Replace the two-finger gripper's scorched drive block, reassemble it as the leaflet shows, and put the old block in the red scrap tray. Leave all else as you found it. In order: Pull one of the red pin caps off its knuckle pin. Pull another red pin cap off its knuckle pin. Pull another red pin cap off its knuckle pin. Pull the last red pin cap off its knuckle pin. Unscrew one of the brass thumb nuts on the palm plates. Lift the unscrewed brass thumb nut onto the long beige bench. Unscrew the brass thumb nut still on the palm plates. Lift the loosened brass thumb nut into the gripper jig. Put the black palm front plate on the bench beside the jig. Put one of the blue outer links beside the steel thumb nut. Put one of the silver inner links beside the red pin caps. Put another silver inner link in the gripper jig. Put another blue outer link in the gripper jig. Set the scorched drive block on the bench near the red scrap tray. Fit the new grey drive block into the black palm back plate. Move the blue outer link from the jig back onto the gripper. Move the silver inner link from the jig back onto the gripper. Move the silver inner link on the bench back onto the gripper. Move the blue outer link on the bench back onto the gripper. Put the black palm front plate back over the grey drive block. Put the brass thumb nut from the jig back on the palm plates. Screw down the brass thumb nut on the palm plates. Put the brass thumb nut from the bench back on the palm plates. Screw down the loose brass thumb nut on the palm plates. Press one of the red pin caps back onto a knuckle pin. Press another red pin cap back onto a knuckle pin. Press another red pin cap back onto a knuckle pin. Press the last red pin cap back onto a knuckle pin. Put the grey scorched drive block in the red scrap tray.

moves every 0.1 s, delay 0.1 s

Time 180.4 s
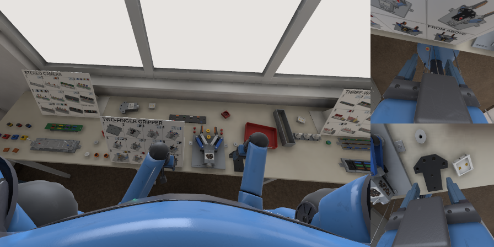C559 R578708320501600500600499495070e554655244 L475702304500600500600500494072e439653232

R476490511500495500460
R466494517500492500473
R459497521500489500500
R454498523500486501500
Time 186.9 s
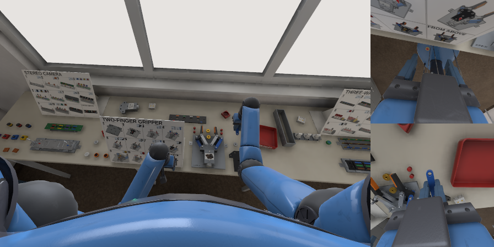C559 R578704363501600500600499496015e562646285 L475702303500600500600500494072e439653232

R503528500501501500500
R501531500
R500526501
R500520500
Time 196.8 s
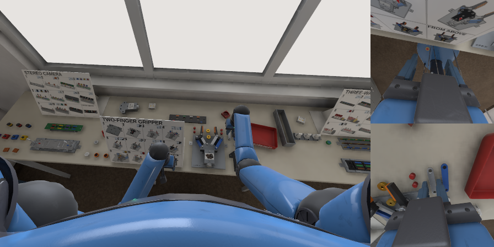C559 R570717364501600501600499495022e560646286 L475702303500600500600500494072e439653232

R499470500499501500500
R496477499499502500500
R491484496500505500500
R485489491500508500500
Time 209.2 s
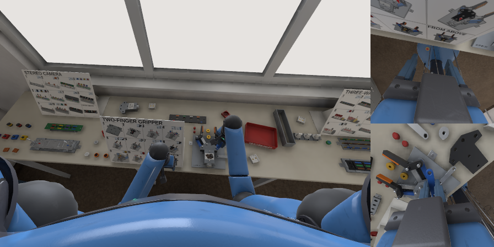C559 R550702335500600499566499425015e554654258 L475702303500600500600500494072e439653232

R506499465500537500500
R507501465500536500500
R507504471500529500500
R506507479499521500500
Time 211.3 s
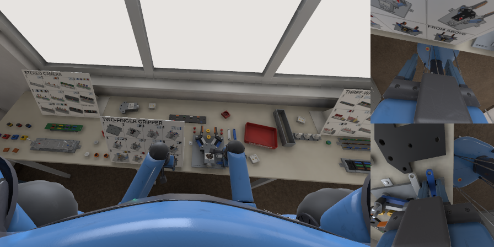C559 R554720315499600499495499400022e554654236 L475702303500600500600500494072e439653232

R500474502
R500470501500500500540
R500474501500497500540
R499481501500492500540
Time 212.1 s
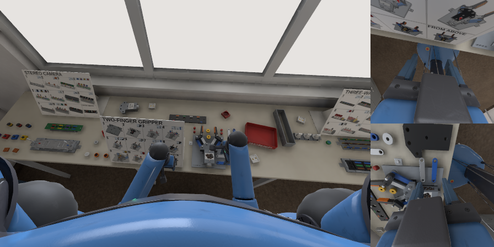C559 R551703317500600499524499403057e555654238 L475702303500600500600500494072e439653232

R482498510500459500500
R483499510500459500500
R482500509500459500500
R481501510500460501500
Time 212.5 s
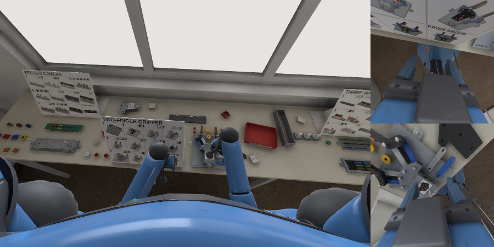C559 R544702321501600499576499435072e555655243 L475702303500600500600500494072e439653232

R481502510500462501500
R482503510500465500500
R486504507500474500500
R492505503500485500500
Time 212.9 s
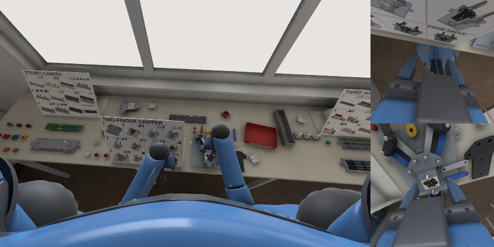C559 R536703326501600499599499486072e554655249 L475702303500600500600500494072e439653232

R497503500500494500500
hold
hold
R500500500
hold
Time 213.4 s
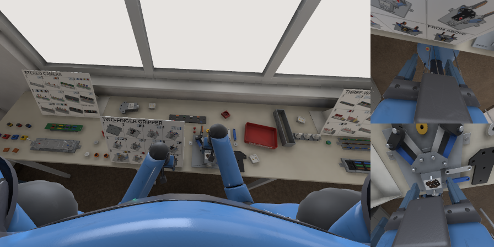C559 R534704326501600500600499494072e554655250 L475702303500600500600500494072e439653232

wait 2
R500508498
R499517497
R499520497
R500518499
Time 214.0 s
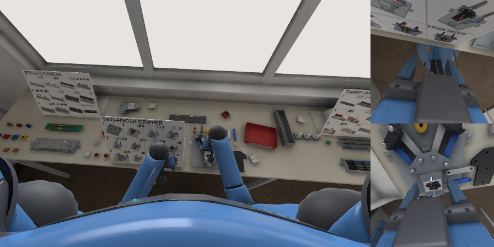C559 R534708325501600499600499494072e554655249 L475702303500600500600500494072e439653232

R500514499
R500510499
R500505500501499501500
hold
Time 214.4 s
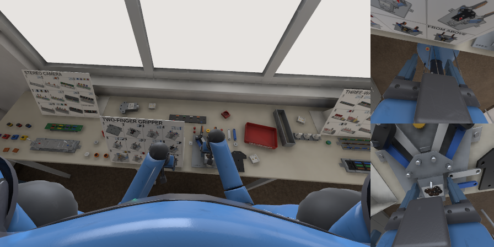C559 R534715325501600499600499494072e554655248 L475702303500600500600500494072e439653232

R500499500500500500500
R500500500500500500474
R500500500500500500500
hold
R500500500
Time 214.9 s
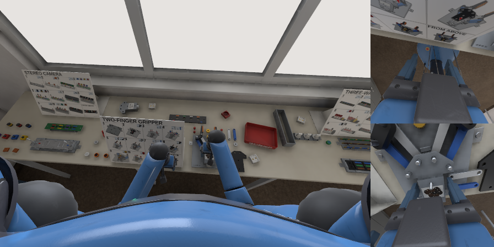C559 R534715325500600500600500495072e554655248 L475702303500600500600500494072e439653232

hold
hold
hold
hold
R500495500
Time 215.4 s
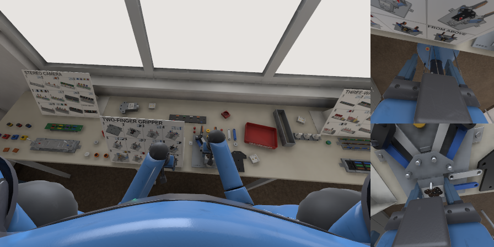C559 R534715325500600500600500495056e554655248 L475702303500600500600500494072e439653232

R500488500
R500481500
R500475500
R501475500
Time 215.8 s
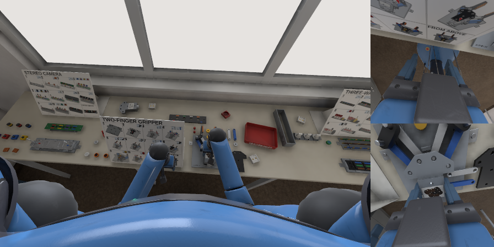C559 R534710325500600500600500495056e554655248 L475702303500600500600500494072e439653232

R502478500
R501484500
R501489500
R501494500
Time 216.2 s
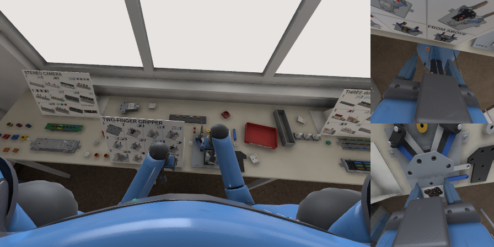C559 R535701325500600500600500495056e554655249 L475702303500600500600500494072e439653232

hold
hold
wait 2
R506495499500503500500 L491500501499497500500
R516492497500506500500 L480500503497493500500
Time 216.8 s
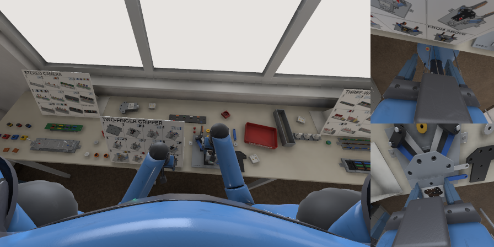C559 R535701325500600500600500495056e554655249 L475702303500600500600500494072e439653232

R530494496500510499500 L468499504496488500500
R542498495500515499500 L457498505495484500500
R549498494500520500500 L451499504495481500500
R553497493500523500500 L448501504496479500500
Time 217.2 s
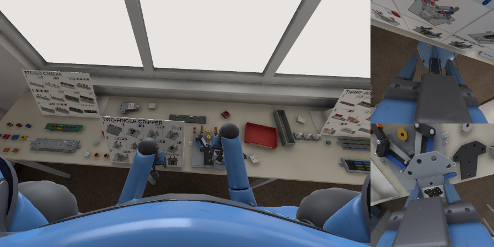C559 R547699324501600500598499479056e555655246 L461701305502600494599499511072e443653231

R554497494500526499500 L445502503497479500500
R553498495500528499500 L444502501497478500500
R553499494500529499500 L443502500498477500500
R553499492500530499500 L443501497499477501500
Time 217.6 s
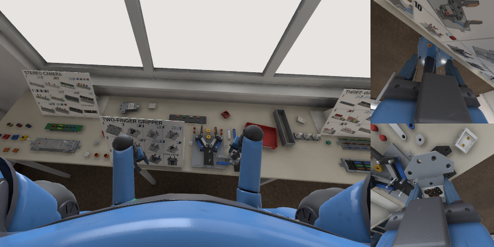C559 R570698321500600500583500444056e554655245 L437702306506599490590499543072e449654234

R553498493500530499500 L444499490500476502500
R553498494499530499500 L446497483501476502500
R553499494499529499500 L448496480501476503500
R553500495500528499500 L448496480501476504500
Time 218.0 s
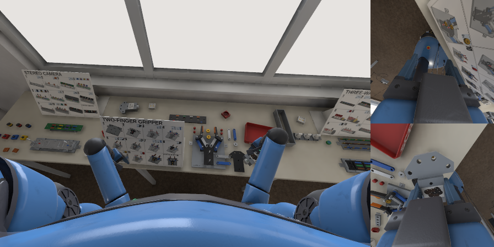C559 R594698319500600499549499413056e557655250 L413702302509599493569499572072e451654240

R551500495500525499500 L449495477501476504500
R549499495500523499500 L449493474501475504500
R545501495500519499500 L450492472501475504500
R539505495500514499500 L451491472500476504500
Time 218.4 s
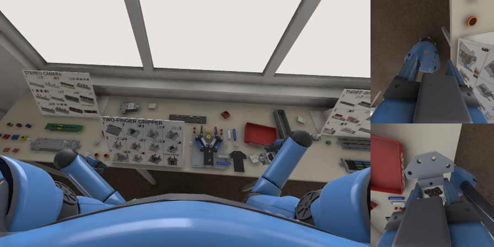C559 R616699317500600499512499401056e565654258 L390699292507600498538499593072e449655245

R528512497500510499500 L451491470500476504500
R516520499500506500500 L451492470500476503500
R506528501500503500500 L450492471499476502500
R500532502 L449491472499475501500
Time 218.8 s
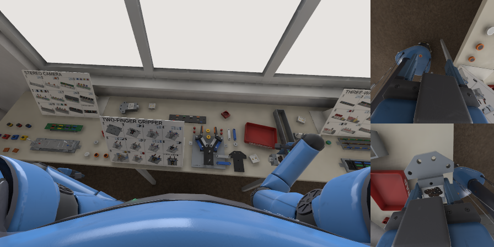C559 R629705315499600499496499400056e571652262 L369696279503600501502499600072e440655250

R498528501 L451491472499475501500
R499520500 L453492471499476501500
R500513500 L457493473499479501500
R500509499500500500516 L461493476500481501500
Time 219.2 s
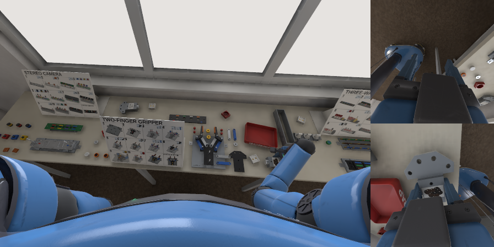C559 R629718316500600499495499400056e572652262 L348692266502600501465500594072e424652251

R500504499 L468494481500484501500
R500501499 L475495485499488501500
L483496490499492501500
L489497494500494501500
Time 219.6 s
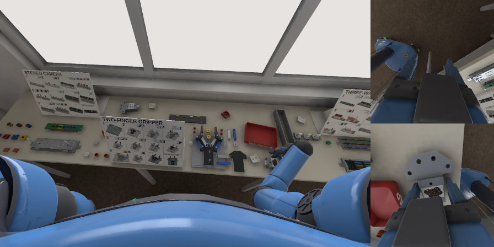C559 R629720316500600499495499400072e572652262 L333690257501600501443500582072e411648250

L495499497
hold
hold
R500492500
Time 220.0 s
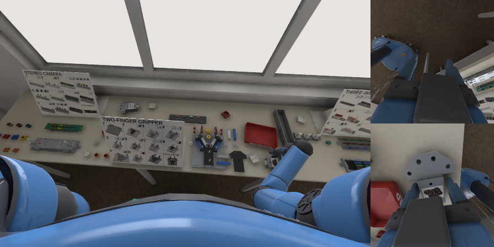C559 R629720316500600499495499400072e572652262 L330689255500600501439499579072e409647250

R500484500
R501477499
R502472499
R502473500
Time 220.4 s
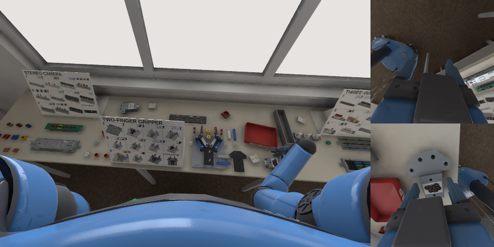C559 R629714315500600499495499400072e571652262 L330689255500600501439499579072e409647250

R500478500500500500500
R499484500
R499490500
R500494500
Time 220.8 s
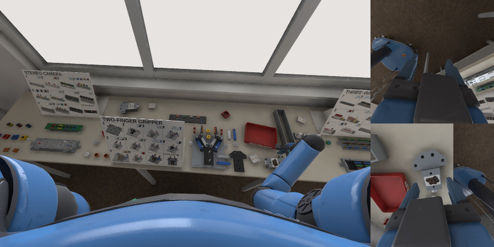C559 R629704315500600499495499400072e571652262 L330689255500600501439499579072e409647250

R500498500
hold
hold
B501501497
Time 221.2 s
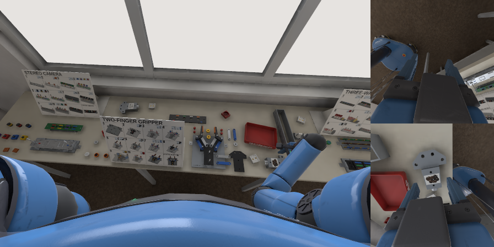C559 R629703315500600499495499400072e572652262 L330689255500600501439499579072e409647250

B503502487
B506504474
B510506461
B513508449
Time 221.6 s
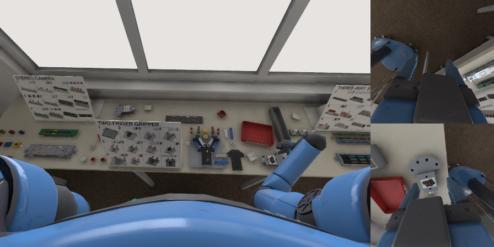C559 R629703316500600499495499400072e571652263 L330689255500600501439499579072e409647248

B515509440
B516510433
B517511429
B518511428
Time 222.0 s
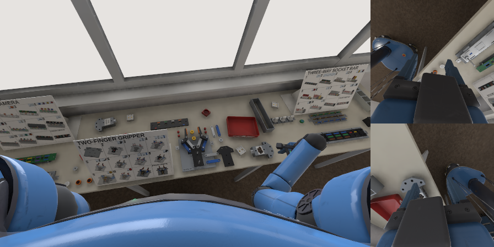C559 R630703315500600499495499400072e572652263 L330689255500600501439499579072e409647246

B518510429
B516510434
B514509441
B512507450
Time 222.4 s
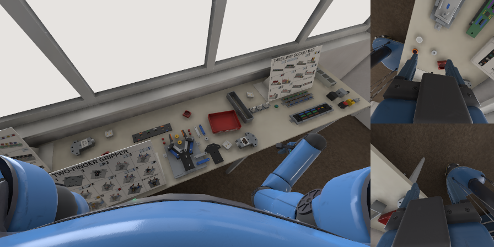C559 R629703315500600499495499400072e571652262 L330689255500600500439500579072e409647246

B509506461
L500499499500500500500 B506504475
B503502488
hold
